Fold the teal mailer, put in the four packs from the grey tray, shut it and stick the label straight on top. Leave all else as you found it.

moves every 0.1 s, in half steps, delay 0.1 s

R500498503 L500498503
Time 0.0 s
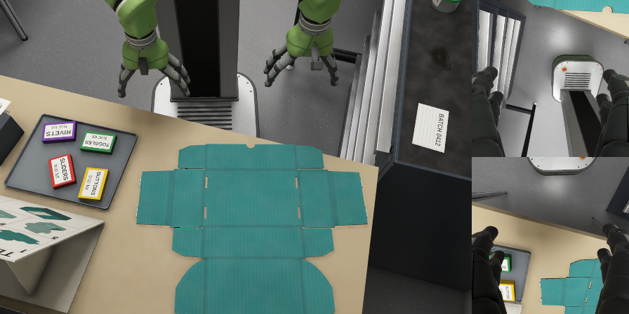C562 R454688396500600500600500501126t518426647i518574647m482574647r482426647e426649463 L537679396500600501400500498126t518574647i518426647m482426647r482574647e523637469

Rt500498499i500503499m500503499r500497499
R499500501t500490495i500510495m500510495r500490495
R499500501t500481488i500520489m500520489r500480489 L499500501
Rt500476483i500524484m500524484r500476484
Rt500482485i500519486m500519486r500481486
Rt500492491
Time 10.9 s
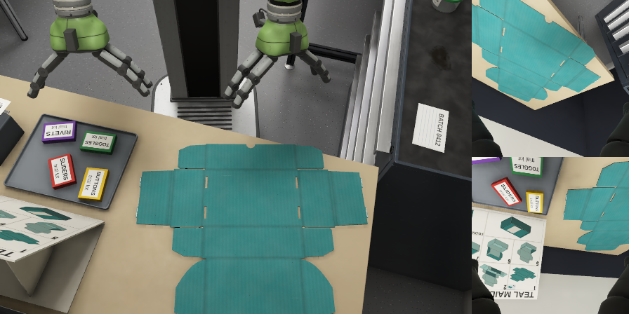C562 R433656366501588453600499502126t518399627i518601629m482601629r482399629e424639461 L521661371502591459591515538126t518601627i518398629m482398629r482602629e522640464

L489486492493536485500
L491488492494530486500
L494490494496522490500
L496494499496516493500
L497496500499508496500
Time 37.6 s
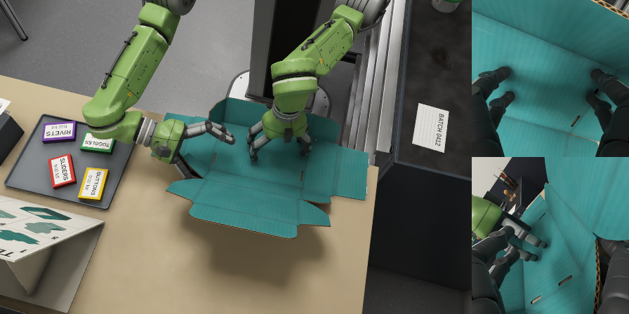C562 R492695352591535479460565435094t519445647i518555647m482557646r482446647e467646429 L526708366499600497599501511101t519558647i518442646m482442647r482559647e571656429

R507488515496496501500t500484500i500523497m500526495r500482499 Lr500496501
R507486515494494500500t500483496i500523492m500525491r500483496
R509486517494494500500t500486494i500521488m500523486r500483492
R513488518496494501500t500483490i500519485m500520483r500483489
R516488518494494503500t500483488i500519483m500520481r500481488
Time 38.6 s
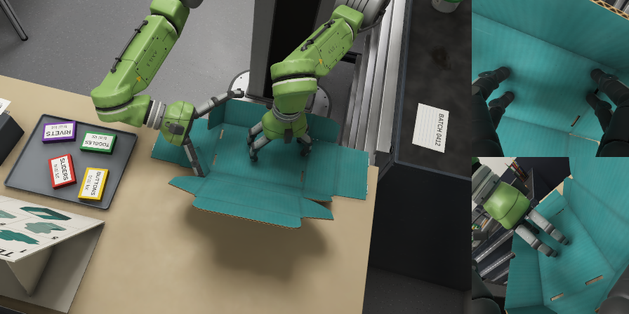C562 R497690362593534484465559427126t519399627i518612619m482612619r482398629e472650438 L526708366500600498599501512101t519558647i518442646m482442647r482559646e571656429

R509516520476486502500i500497502m500493507
R503522520475484500500i500495504m500491509 Lr500494501
R500522520473482499500i500493506 Li500501501
R502524521473482499500i500491507m500496503 Lt499499500
R503524523475484500500i500490507m500497501 Lm500498500r500493502
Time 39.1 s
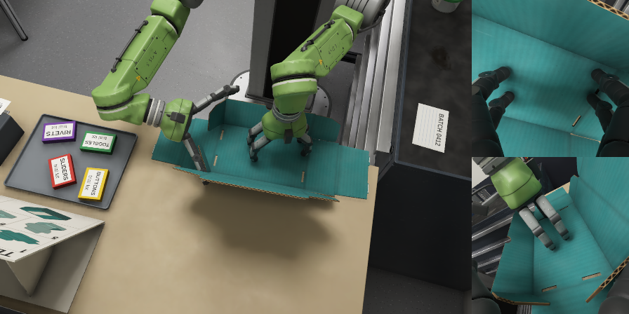C562 R496694366594532485472540413126t519399627i518611620m482603629r482398629e472652441 L526708366500600498599501512101t519559647i518442646m482442647r482560646e571656429

R504526524475482500500i500491506m500498500 Lt499498500
R504528524476482499500i500492504m500498498 Lr500492502
R506532520476484499500i500494502m500500496
R504538516475484497500i500495501m500503493 Lm500499499r500491501
R504540516475484497500i500496499m500506490 Lt501499500r500490501
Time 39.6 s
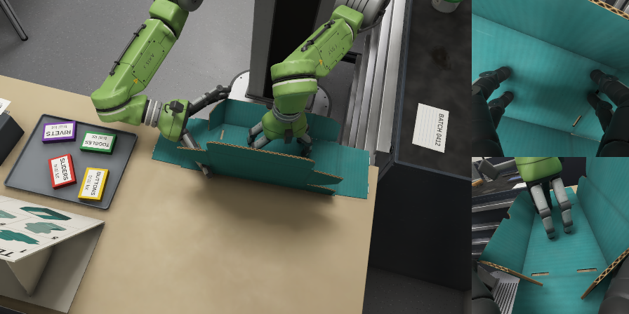C562 R494699370595529486482515403126t519399627i518608624m482600632r482398629e471655442 L526708366500600498599501512099t518558646i518442647m482441647r482560646e571656429

R506536514476488499500i500498498m500508487 Lm500501499
R520526508486506500500i500498497m500505493 Lt501500500m500501500
R530514501496522501500i500499497m500500499 Li500500501r500490502
R525508503501516501500i500500496m500498501
R516506504503504500500i500499496 Lr500489502
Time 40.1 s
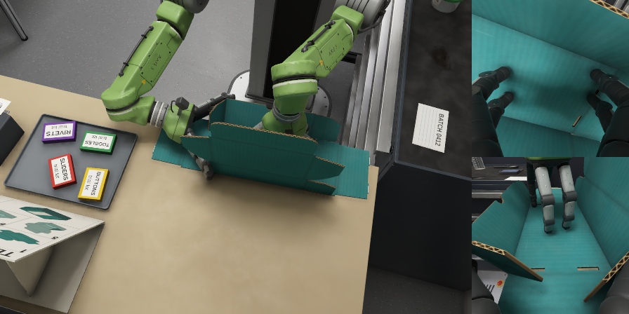C562 R496704371594526476476499403126t519399627i518610621m482602630r482398629e473661447 L527708366500600499599501512100t519557646i518442647m482441646r482559646e571656429

Ri500500496
Ri500500496m500500498 Lt500501500
Ri500500496m500500497 Lr500488502
Ri500500495m500500496
Ri500494504m500501497r500505503
R507506501i500492507m500501498r500511507 Lr500487502
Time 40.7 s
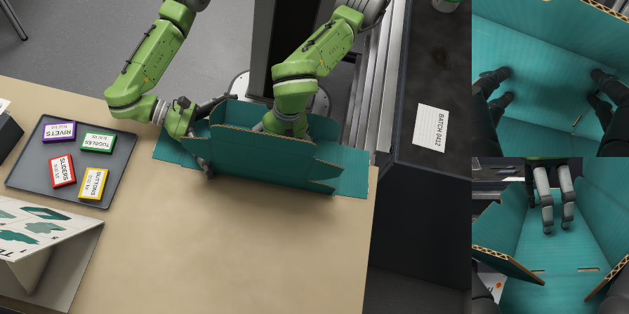C562 R497704371593526475475499403126t519399627i518611620m482602630r482398629e474661449 L527708366499600499599501511100t519558646i518442647m482442646r482560646e571656429

R506506500501496501500t500501501i500492508m500500499r500513509
R506506497501494501500m500501498r500512508
R507506499500494500500i500494505r500510506 Lr500486502
R507506499500494500500i500495504r500511506
R507504499i500495504r500512507 Li500499500
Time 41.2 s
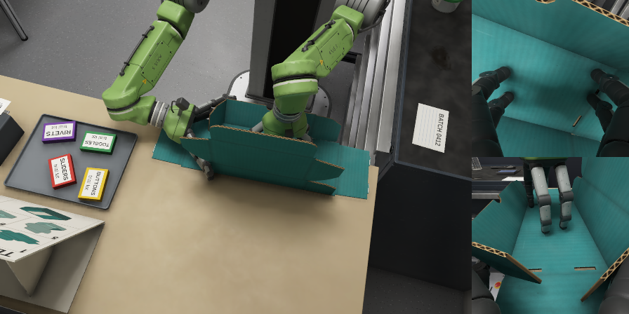C562 R496705370594525476475498403126t519400628i518607625m482599632r482415640e473661447 L527708366499600499599501511100t519558646i518442647m482442646r482560646e571656429

R507504499500492503500r500510506 Lr500485502
R507504499t500504503i500490508m500497501r500506502
R506504497t500505503i500490508m500496501 Lr500485502
R507504496500494503500t500504503i500490508m500498501r500505501
R508504497500492503500i500492506m500499499 Lr500484502
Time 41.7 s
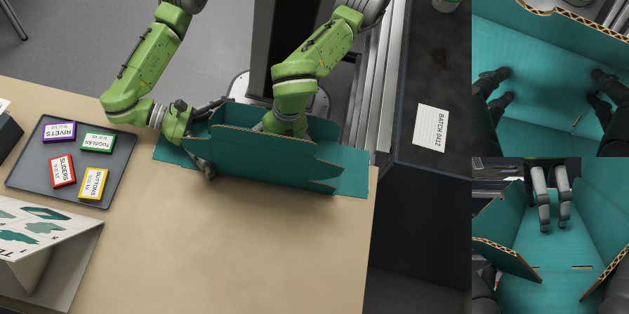C562 R495705369594525477477498403126t519403630i518604628m482595635r482422643e472660445 L527708366500600498599500512100t519558646i518442646m482442646r482559646e571656429

R508504497500492503500i500493505
R506504497499492501500i500493505
R506504497499492501500i500493504 Lr500484502
R506504497500492503500i500494504r500504502 Lr500484502
R506504497499492504500 Li500501501r500484502
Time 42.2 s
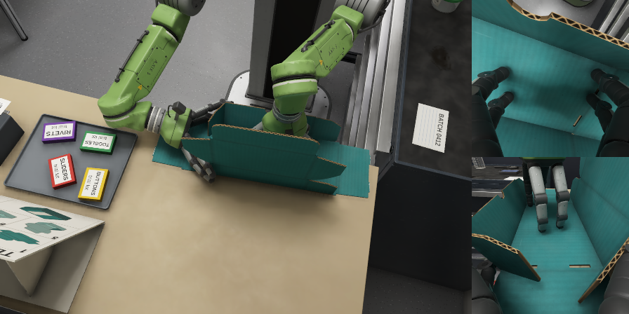C562 R495705368595524479479496402126t519405631i518601631m482594635r482421643e471659442 L527708366500600498599500512102t519558646i518441646m482441646r482559646e571656429

R503504497i500495503 Lr500484502
R500502497499494501500 Li500502501m500501501
R501502499
Li500503501r500484502
Lm500501500
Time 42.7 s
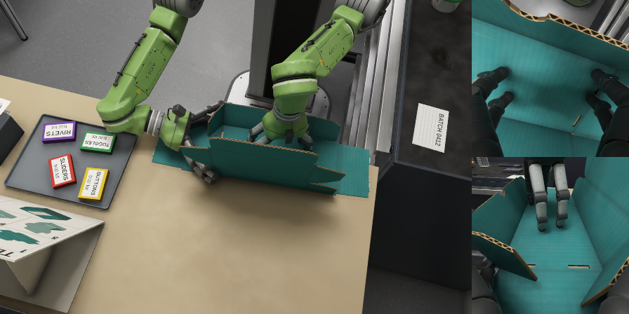C562 R495705367595525482482496402126t519405632i518599631m482594634r482420642e469657439 L527708366500600498599500512102t519558646i518440646m482441647r482558647e571656429

Li500504501
hold
Lm500501500
Li500505501
hold
hold
hold
Li500506501
Li500506502
hold
hold
Li500506501
hold
Li500507501r500485502
hold
hold
hold
hold
Li500508501
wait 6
Li500508502m500499500
Lr500485501
Li500509502
hold
hold
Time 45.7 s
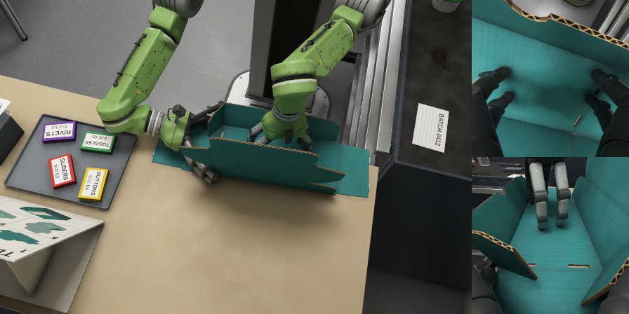C562 R494705367595525482483496402126t519405632i518599631m482594634r482420643e469657439 L526708366500600498599500512101t519558646i518442647m482442647r482557647e570656429

hold
hold
Lr500487502
hold
hold
Li500509501r500487502
hold
Li500509501r500488502
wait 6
Rt500500502m500496503r500504503 Lr500488502
Rt500511509i500495505m500492506
Rt500516511m500492506
Rt500517511m500491506r500504503
Rt500517510m500490506r500504503 Li500508502
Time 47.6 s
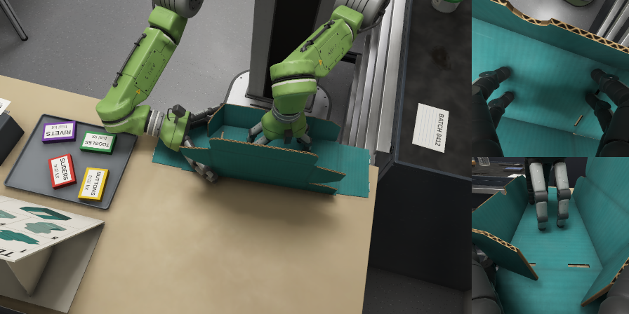C562 R494705368595526482483495402126t519413639i518600631m482588639r482420643e469657439 L526708366500600498599500512100t519558646i518442646m482442647r482558647e570656428

Rt500518508m500488505r500505503 Lr500488502
Rt500513506i500495504m500488506r500508504
Rt500507504i500494504r500508504
hold
hold
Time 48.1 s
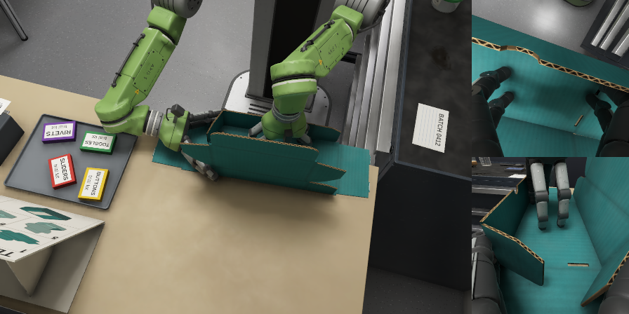C562 R494705368595525483484495401126t519425647i518598633m482584642r482422646e469657439 L526708366500600498599501512100t519558646i518443647m482442647r482558647e570656429

Li500507501
hold
hold
Ri500493505m500490505 Li500506501
Ri500492506m500489505
hold
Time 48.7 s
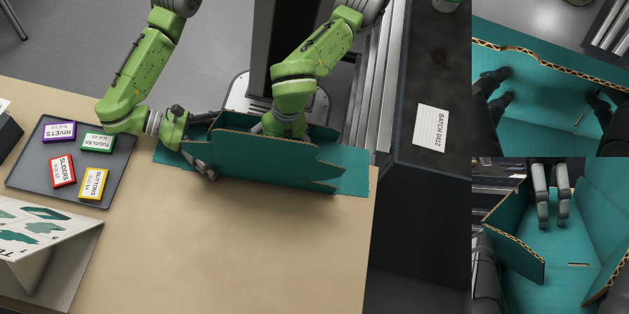C562 R494705368595525483484495401126t519423646i518596634m482584642r482422646e469657439 L526708366500600498599501512100t519558646i518443647m482442647r482558647e570656428

Ri500494504
Ri500495503r500507503
Rt500509504i500496503
Ri500497502 Li500505501r500488501
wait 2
Rt500508502i500498501m500482507r500516505
Rt500517504i500487507m500469510r500529507
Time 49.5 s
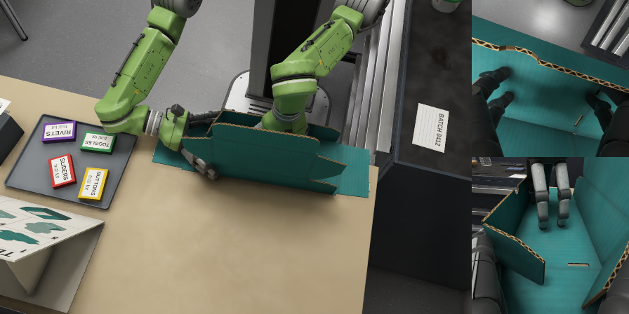C562 R494705368595525483484495401126t519423646i518594635m482583642r482422646e469657439 L526708366500600498599501512100t519558646i518442647m482442647r482558646e571656429

Rt500524505i500476512m500457510r500541507
Rm500458510r500540507
Ri500488505m500460509r500539506
Ri500492503r500538506
Rt500517504i500494503 Lr500490502
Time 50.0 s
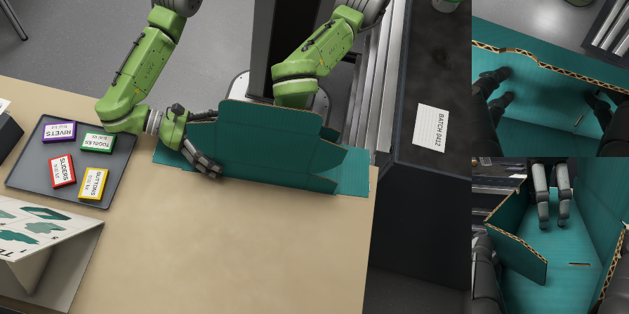C562 R494705368595526483484495401126t519431648i518581642m482579643r482427647e469657439 L526708366499600498599501512100t519558646i518442646m482442647r482557646e571656428

Lt499500500
hold
Ri500494503m500460509 Li500505501r500491502
L506514506t500502500i500502501m500498500r500493502
Ri500495502m500459509r500538506 L518484498501498499500t500509500i500495502m500492500r500500503
L531452491503494500500t500514500i500487502m500487500r500509503
L542430483501490504500t500520496i500481498m500484498r500521498
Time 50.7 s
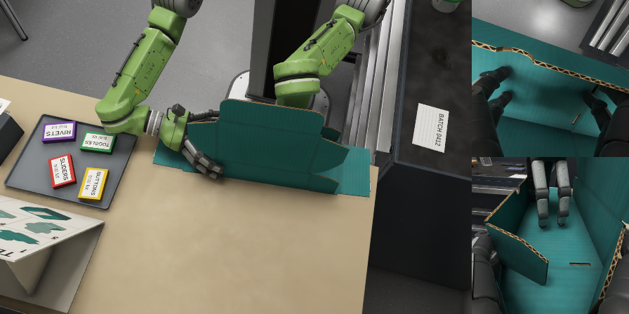C562 R494705367595525484484495401126t519432648i518582641m482580643r482428647e469657439 L529706366500600499599500513108t518564647i518439648m482436647r482556649e571655428

Ri500498501m500458509 L552432484503486506500t501520492i500481493m500484495r500524492
L569446487504480510500t501519488i500482490m500483491r500522488
L585462488506474514500t501519486i500482488m500482489r500521487
L592470489509470517500t500518485i500481487m500481487r500521486
Ri500499501m500457510r500538506 L590474491509470517500t500511491i500485490m500485490r500516490
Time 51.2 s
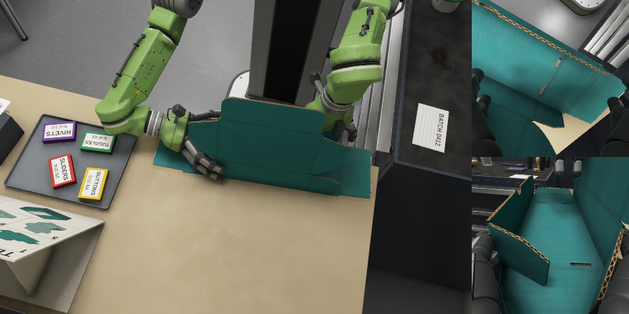C562 R495705367595526484485495401126t519433648i518582641m482580643r482429647e469656438 L546691362490599502595509531126t519594633i518410637m482410637r482590637e578648429

L581480492509470517500t500504497
L568486494510470515500i500496497m500495496r500504497
Rt499514503m500454510 L552494492511468511500m500496497
L537502491511466508500
L521508490511466506500m500496497
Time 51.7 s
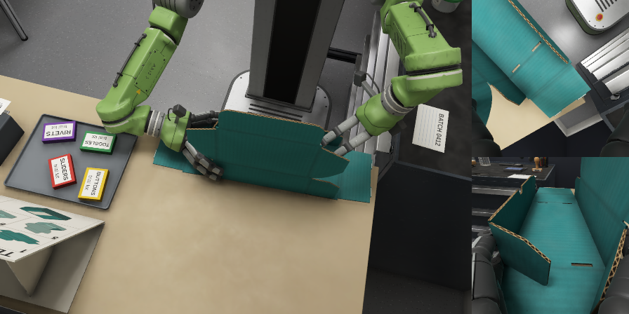C562 R495705367595526483483495402126t519435649i518585640m482582642r482431648e469657439 L564687360474596505579518558126t519601627i518398629m482399629r482602628e586644430

L514512489513466504500
Rm500452511 L508514489513466504500
L507516490513466504500
Rm500451511 L506516491513466504500m500499499e506506489
L506516491513466504500m500501501
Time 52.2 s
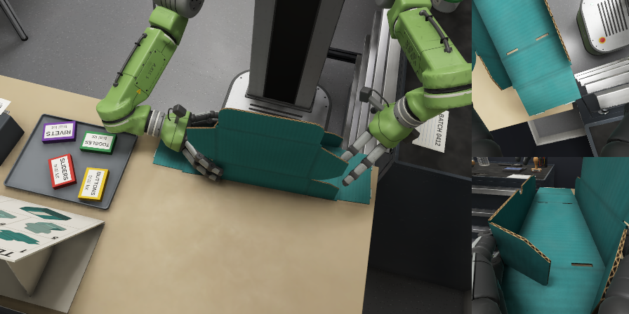C562 R495705367595526482483495402126t519435649i518585640m482582642r482431648e470657439 L567690357468594508556513582126t519601627i518399630m482396627r482603628e588643428

L504516490513468504500i500497498m500502501
Rm500450510 L503516491513468504500i500497497
L504518493513468504500i500499499
Rm500449510 L501520493511468506500m500499499
L482528496507476504500
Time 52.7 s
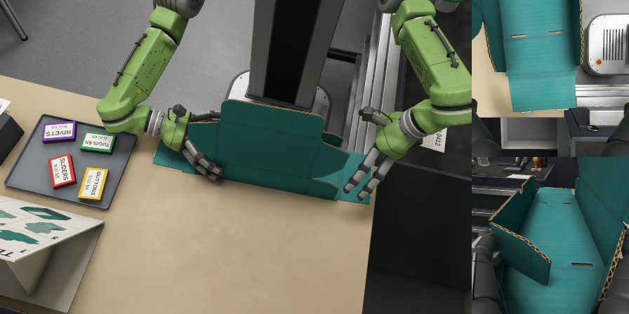C562 R495705367595526482483495402126t519435649i518584640m482582642r482431648e470657439 L568695354461592508528503596126t519601627i518398628m482400630r482603628e590643425

L463534500504484501500
Rm500448510 L456532505
L460526506
L475516506
Rm501446510
